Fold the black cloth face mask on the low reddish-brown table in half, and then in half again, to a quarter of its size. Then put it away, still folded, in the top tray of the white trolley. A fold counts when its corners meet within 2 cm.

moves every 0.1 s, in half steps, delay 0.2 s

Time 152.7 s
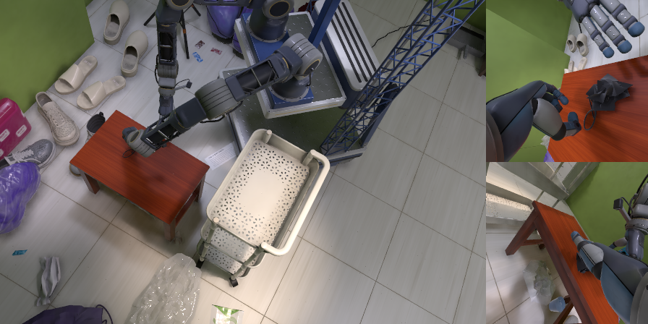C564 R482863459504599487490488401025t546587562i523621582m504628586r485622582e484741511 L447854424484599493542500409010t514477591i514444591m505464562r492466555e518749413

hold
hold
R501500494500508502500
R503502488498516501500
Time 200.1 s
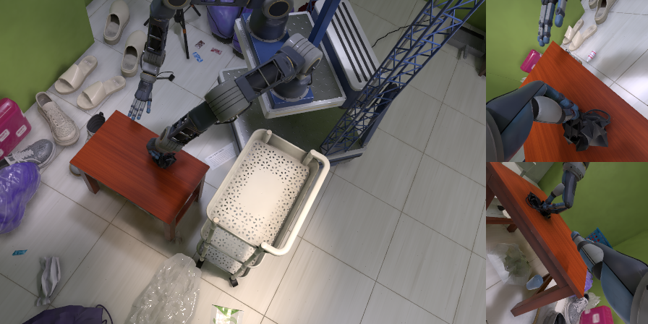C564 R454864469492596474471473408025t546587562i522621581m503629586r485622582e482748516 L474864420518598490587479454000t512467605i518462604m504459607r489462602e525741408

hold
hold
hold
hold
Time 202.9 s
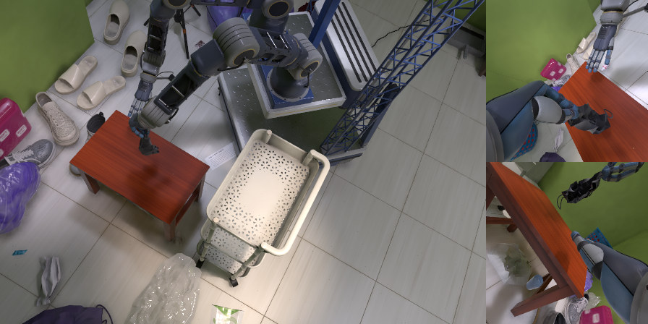C564 R454864469492596474471473408025t546587562i522621581m503629586r485622582e482748516 L462816418519598490587479455000t512467605i517462604m506459607r489462602e527707430

hold
hold
hold
hold
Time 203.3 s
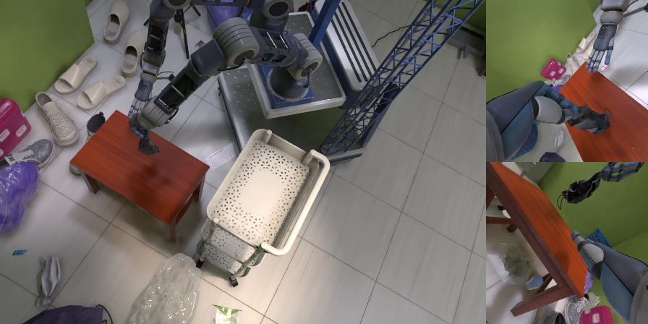C564 R454864469492596474471473408025t546587562i522621581m503629586r485622582e482748516 L462816418519598490587479455000t512467605i517462604m506459607r489462602e527707430

hold
L481502510
L460506521
L442508529
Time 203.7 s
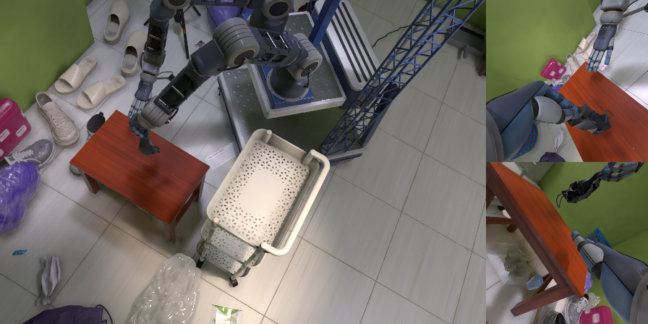C564 R454864469492596474471473408025t546587562i522621581m503629586r485622582e482748516 L461817419519598490587479455000t512467605i517462604m506459607r489462602e526707431

L430510533
L426512536
L426514536
L435524532
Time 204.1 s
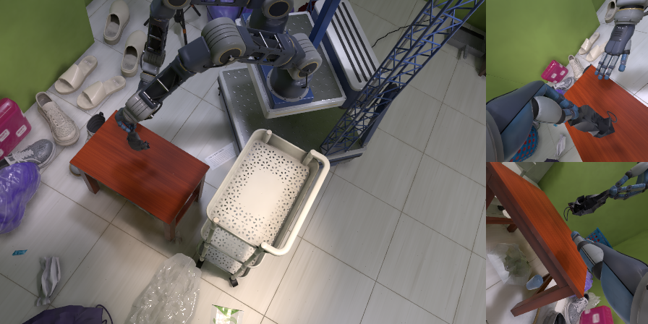C564 R454864469492596474471473408025t546587562i522621581m503629586r485622582e482748516 L446819426519598491587479455000t512467605i517462604m506459607r489462602e516715437

L449536523
L475550510e473552508
L500558500e487540493
L517556490e494532480
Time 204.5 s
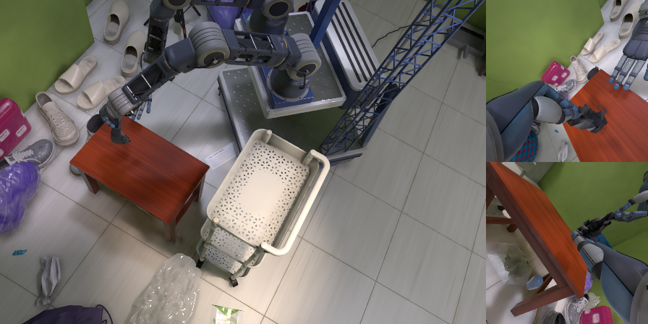C564 R454864469492596474471473408025t546587562i522621581m503629586r485622582e482748516 L435827431519598491587479455000t512467605i517462604m506459607r489462602e509727442

L526552486e500526475
L530548485e505520470
L536546480e508518467
L536542480e510516467
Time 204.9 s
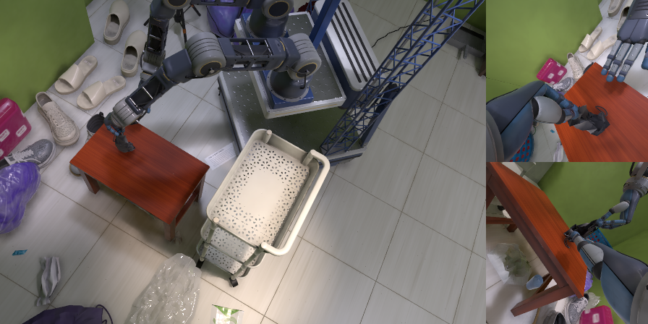C564 R454864469492596474471473408025t546587562i522621581m503629586r485622582e482748517 L440840428519598490587479455000t512467605i517463604m506459607r489462602e508733437

L538540478e510518465
L539538476e513516464
L538536478e513518464
L538532480e515516464
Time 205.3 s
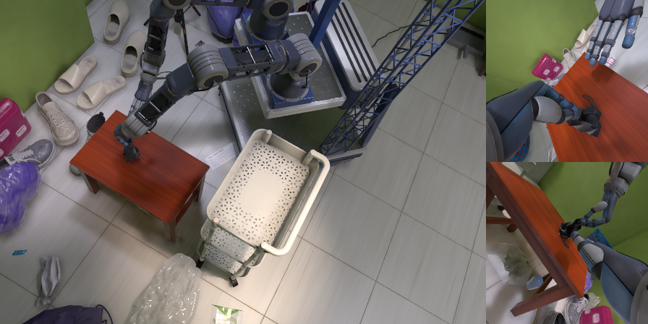C564 R454864469492596474471473408025t546587562i522621581m503629586r485622582e482748516 L448849423519598490587479455000t512467605i517463604m506459607r489462602e511736429

L538530480e517516465
L536526478e517516465
L536526478e519516465
L538528480e518518467
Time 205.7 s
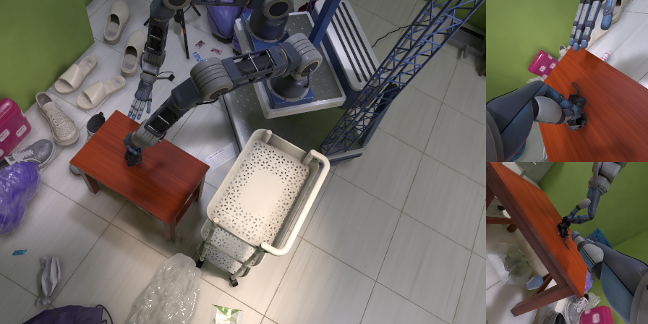C564 R454864469492596474471473408025t546587562i522621581m503629586r485622582e482748516 L456856418519598490587479455000t511467605i517464603m506459607r489462602e515740421

L538528480
L529520482
L521514489
L512506495
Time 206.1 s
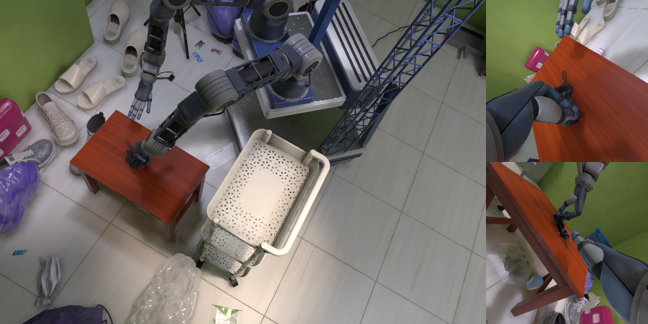C564 R454864469492596474471473408025t546587562i522621581m503629586r485622582e482748516 L463862414519598490587479455000t511467605i517464603m506459607r489462602e519743414

hold
hold
hold
hold
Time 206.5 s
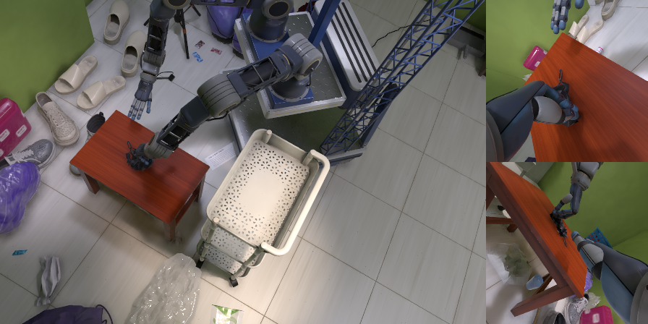C564 R454864469492596474471473408025t546587562i522621581m503629586r485622582e482748516 L465863413519598490587479455000t511467605i517464603m506459607r489462602e520744413

hold
hold
hold
hold
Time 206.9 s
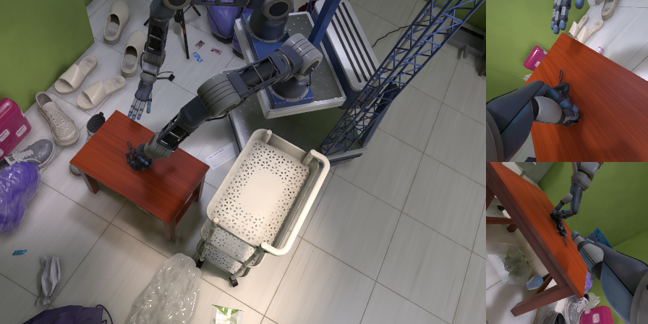C564 R454864469492596474471473408025t546587562i522621581m503629586r485622582e482748516 L465863413519598490587479455000t511467605i517464603m506458607r489462602e520744413

hold
hold
hold
hold
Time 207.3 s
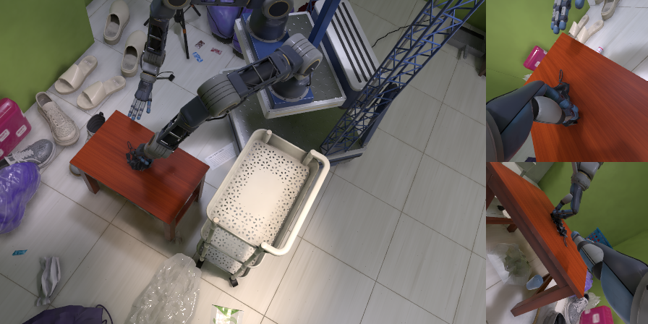C564 R454864469492596474471473408025t546587562i522621581m503629586r485622582e482748516 L465863413519598490587479455000t511467605i517464603m506458607r489462602e520744413

hold
hold
hold
hold
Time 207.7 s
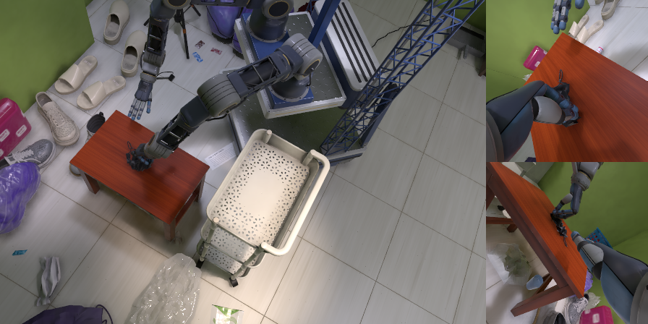C564 R454864469492596474471473408025t546587562i522621581m503629586r485622582e482748516 L465863413519598490587479455000t511467605i517464603m506458607r489462602e520744413

hold
hold
hold
hold
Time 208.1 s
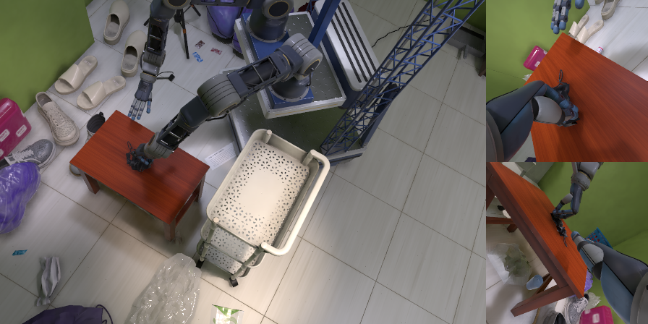C564 R454864469492596474471473408025t546587562i522621581m503629586r485622582e482748516 L465863413519598490587479455000t510467605i517465603m506457608r489462602e520744413

hold
hold
hold
hold
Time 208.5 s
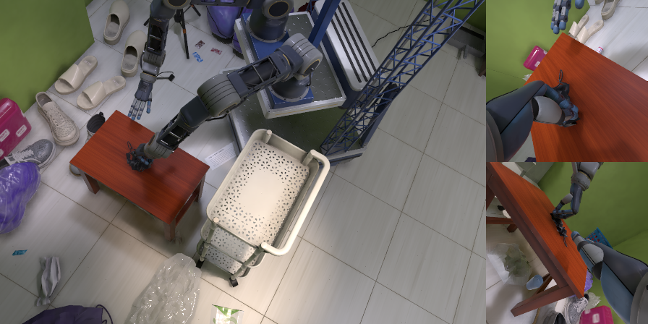C564 R454864469492596474471473408025t546587562i522621581m503629586r485622582e482748516 L465863413519598490587479455000t510466605i517465603m506457608r489462602e520744413

R501508478500504498500
R502518451499510498500
R502526431499516498500
R503530420499520498500
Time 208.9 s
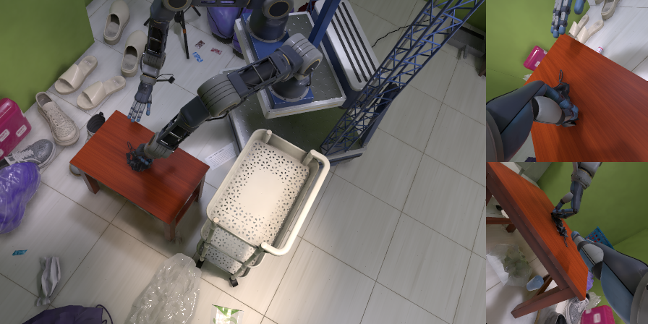C564 R454866464492596474467473409025t546587562i522621581m503629586r485622582e482751513 L465863413519598490587479455000t510466605i517465603m506457608r489462602e520744413

R503534429499518498500
R502534449498514500500
R500530473
R500526492500502500500
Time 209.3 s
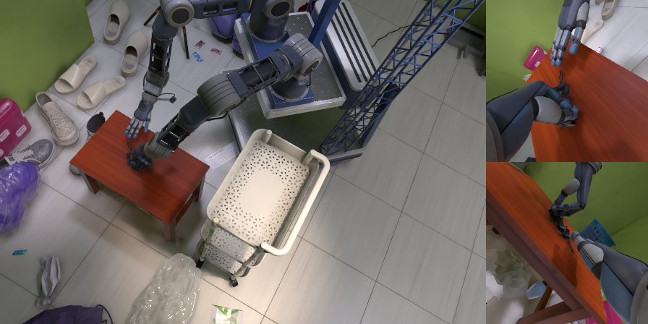C564 R454874449491596474455473415025t546587562i522621581m503629586r485622582e484759504 L464863413519598490587479455000t510466605i517465603m506457608r489462602e519744413

R500520498
R500514500
hold
hold
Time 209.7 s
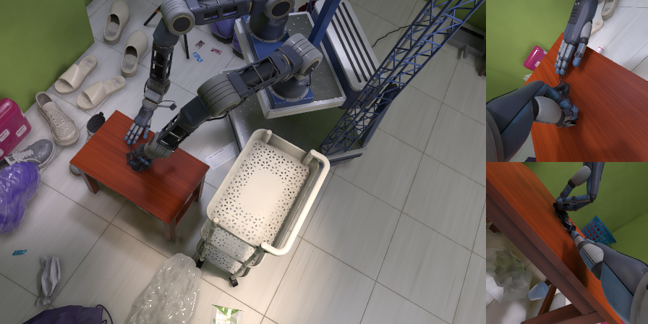C564 R454879448491596474455473415025t546587562i522621581m503629586r485622582e485764503 L465863413519598490587479455000t509466605i517465603m506457608r489462602e520744413

R502498500
R502498500
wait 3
R500498502
hold
hold
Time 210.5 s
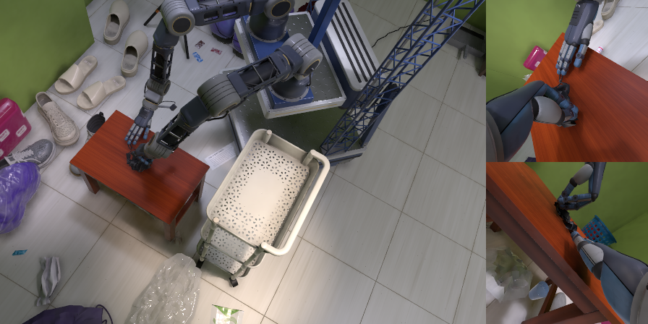C564 R454879448490596474455473415025t546587562i522621581m503629586r485622582e485764503 L465863413519598490587479455000t509466605i517465603m506457608r489462602e520744413

R500498500
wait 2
R502500500
R501504502
R501510502
R501512502
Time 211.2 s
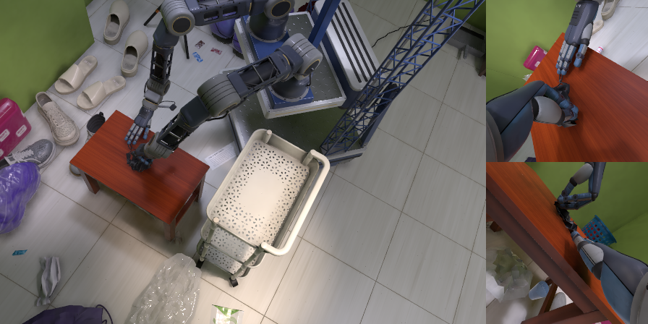C564 R454880448490596474455473415026t546587562i522621581m503629586r485622582e485765503 L465863413519598490587479455000t509466605i517465603m506457608r489462602e520744413

R503512503r500501499
R503512503m500497503r500501499
Rm500498503
R503506503m500496505r500499501
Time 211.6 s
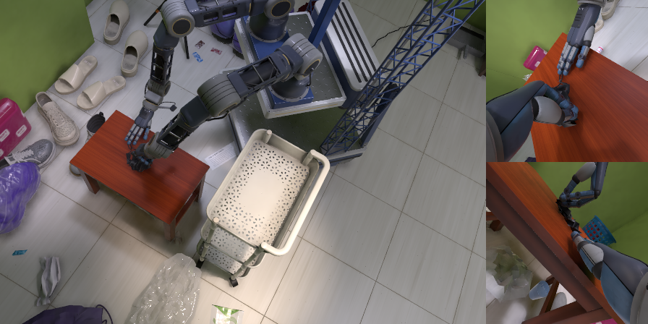C564 R454882449490596473455471416028t546587562i522622580m504632581r485624579e485767503 L465863413519598490587479455000t509466605i517465603m506457608r489462602e520744413

R503506503m500494507
Rr500498502
R503506503i500498502m500493508r500497503
Rm500493507r500496504
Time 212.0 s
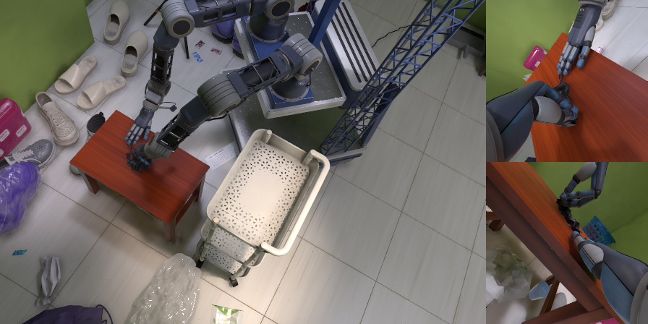C564 R454882449489596472455471416028t546587562i522622579m504632581r485624579e485768504 L465863413519598490587479455000t509466605i517465603m506457608r489462602e520744413

Ri500497503m500493507
L504498499
R505510505i500497503m500494507 L509498496
Ri500497503m500494508r500496504 L514498491
Ri500497504m500493508 L521500491499500498500
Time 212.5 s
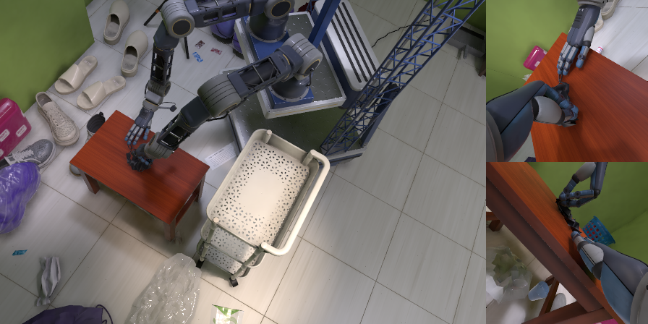C564 R454882449489595472455470416027t546587562i523621580m504631582r485623579e485768504 L465863413519598490587479455000t509466605i517465603m506457608r489462602e520744412

L523500489497500495500
R505512505m500492509r500496505 L524498487
Rr500495505 L526498488499500498500
Ri500496505m500492510r500495506 L526500488499500498500
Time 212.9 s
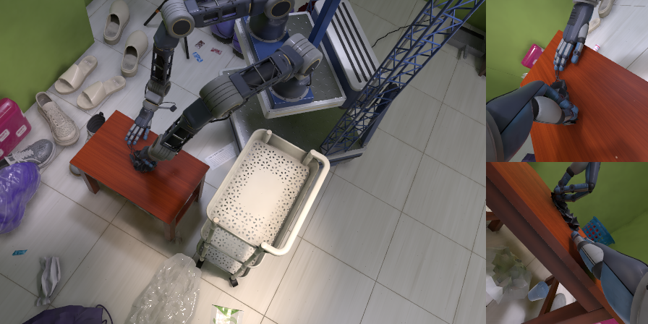C564 R454882449489595472455470416027t546587562i523622580m504631582r485623579e485768504 L470864410521597489586477455000t509466605i517465603m506457608r489462602e522742411

Rm500491510 L523500489499500498500
Rm500489512r499495506 L523498489499500496500
Rr499495507 L521498489
R507514506i499496504m499489512r499494507 L516498492499500498500
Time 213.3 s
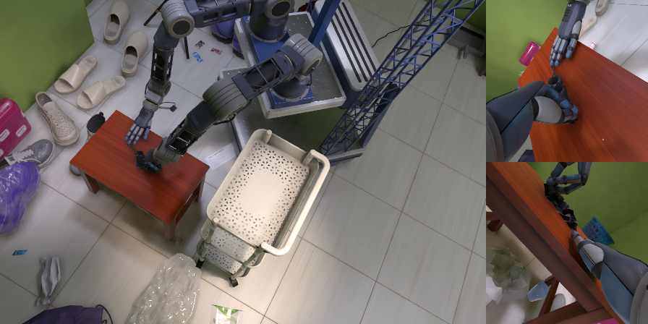C564 R454882449488595471455469416027t546587562i523621581m504631583r485623580e485768504 L475864408523597488586474456000t509466605i517465603m506457608r489462602e524741409

Ri499495504 L512498495
R507512506i499496504m499488512
R507514506
Ri500496504
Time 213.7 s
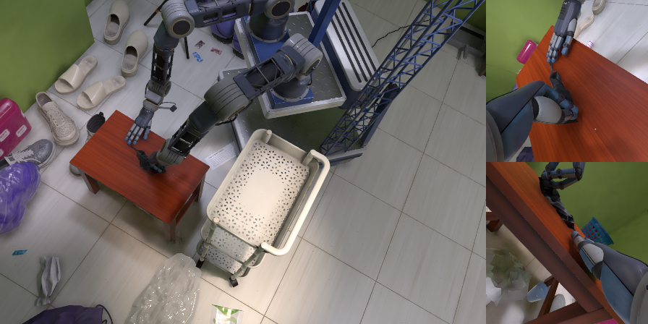C564 R454882449488595471455468416026t546587562i522620582m504630584r485622582e485768504 L478864406524596488586473456000t509466605i517465603m506457608r489462602e525741408

R507514506i500497503
L502498499
Ri500497504 L507498496
L510498494
R507512506i500497503 L510500494
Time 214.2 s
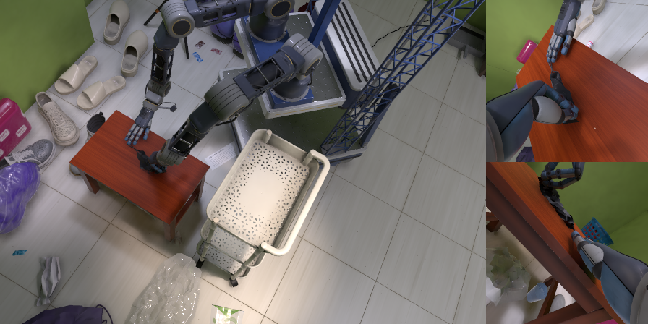C564 R454882448488595471455468416025t546587562i522620582m504630585r485622582e485769504 L479864406524596488586473456000t509466605i517465603m506457608r489462602e525740408

Ri500498502m500488511 L512500495
Ri500498502r500495505 L512498495
Rm500488511 L510498494
L510498494
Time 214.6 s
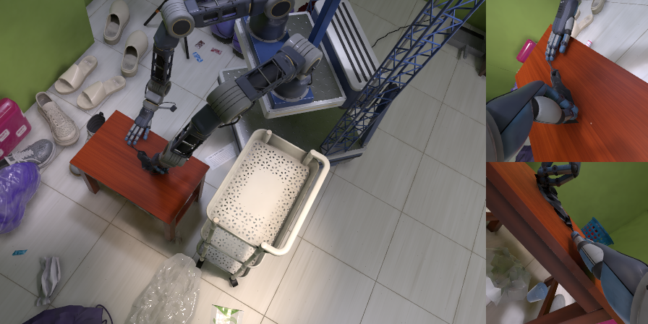C564 R454881448488595471455469416025t546587562i522620582m504629585r485621582e485768504 L481864405524596488586473456000t509466605i517465603m506456608r489462602e527740406

L512500495
L512498493
Ri500498502 L512498495
R507512506 L510498494
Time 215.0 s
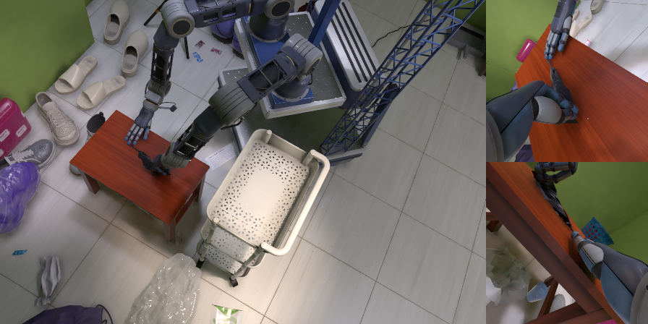C564 R454881448488595471455469416025t546587562i522620582m504629585r485621582e485768504 L483864403524596488586473456000t509465605i517465603m506456608r489462602e528740405

Ri500499501m499488512 L510500494
hold
Rr501496505
Rm499487512
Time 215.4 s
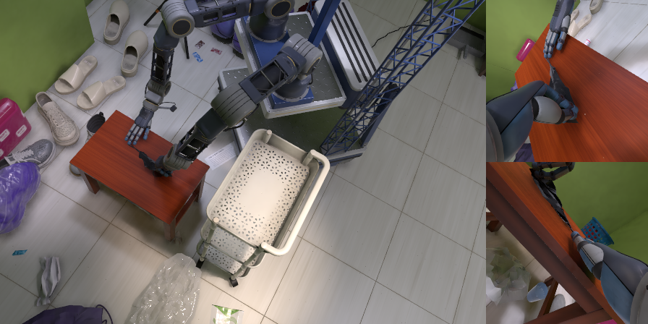C564 R454881448488595471455469416025t546587562i522620582m504629585r485621582e485768504 L484864402524596488586473456000t509465605i517465603m506456608r489462602e530740403

hold
Rr501496504 L502500500
L502504500498500500500
Ri500500501 L502508500
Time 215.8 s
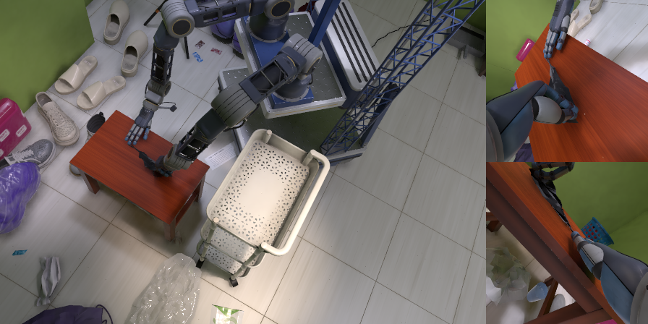C564 R454881448488595471455469416025t546587562i522620582m504629585r485622582e485768504 L484864402524596488586473456000t509465605i517465603m506456608r489462602e530740403

Rm498487512 L500510498
L498510500
L495506503
Ri500497503 L493502504
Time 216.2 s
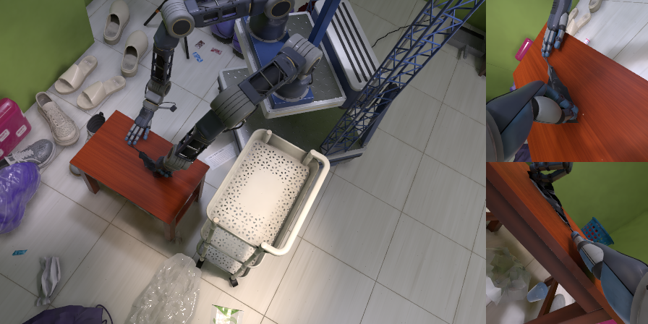C564 R454881448488595471455469416025t546587562i522621582m504629585r485622582e485768504 L484867403524596487585473456000t509465605i517465603m506456608r489462602e529742403

Ri500499500 L493500504
Ri500497502 L495500503
Ri500500499
Ri500499500r500496503
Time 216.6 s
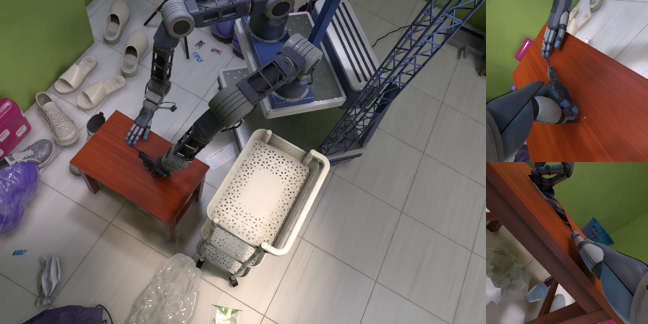C564 R454881448488595471455469416025t546587562i522620582m504629585r485621582e485768504 L482867403524596487585473456000t509465605i517465603m506456608r489462602e528743405

Ri500501500
Ri500501499
Ri500500501r501497503 Lt505481492i499506497m498511494r500499501
Rm498486512r501498503 Lt504492497i501494502m498504496r499492501
Ri500500501 Lt504507500i501483503m498492498r500488501
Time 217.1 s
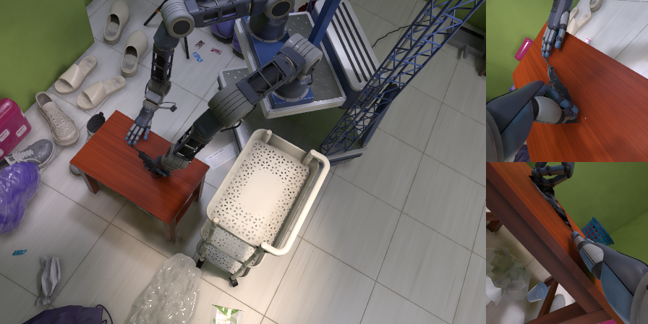C564 R454881448488595471455469416025t546587562i522621581m504629585r485621582e485768504 L482867403524596487585473456000t509465605i517465603m506456608r489462602e528743405

R505512505i500499501 Lt503513500i501479503m498490497r499482501
Ri500498502m498486513r501496505 Lt503515500i500484501m498489497r501486500
Ri500497503m498485513r501496504 Lt501509500i499492500m499493499
Ri500500499m498485513 Lm500496500
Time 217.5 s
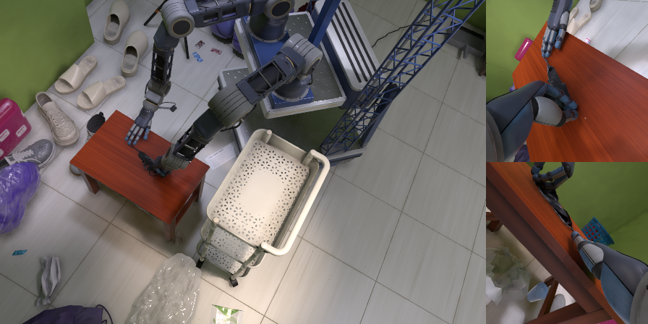C564 R454881448488595471455469416025t546587562i522620582m504629585r485622582e485768504 L482867403524596487585472456012t512473604i519448606m504447605r489447603e528743404

Ri500501498m498485513r500497503
Ri500501497r500497504
Ri500501497m498485513r500497503
Ri500501497 L500494502
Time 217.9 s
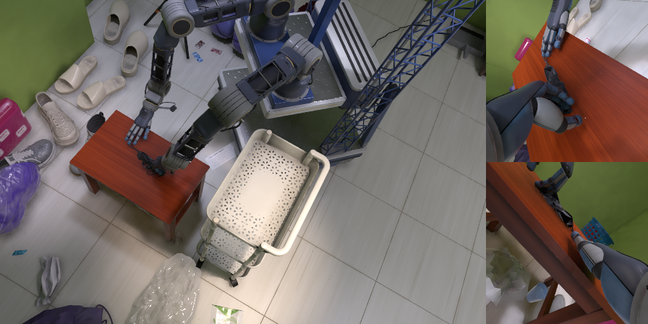C564 R454881448488595471455469416024t546587562i522620583m504628586r485621583e485768504 L482867403524596487585472456023t513479604i518443606m503442605r490442602e528743405

Ri500501497r500497503 L500488502t500499500m500500501
Ri500501496 L502480500
L500472500
Ri500500498m499485514 L496468499500504500500m500501500r500501500
